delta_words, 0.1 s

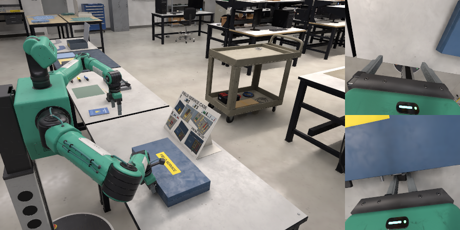R -86 916 965, 23 97 13, 51 0 -86, 23. L -336 719 1442, -1 100 0, 50 0 -87, 110. Base. Camera 942, 1 46 89, 100 -2 0

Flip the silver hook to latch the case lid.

R left 1 up 3 away 1 tipaway 0 close 1 L right 0 tipaway 0 B500500500
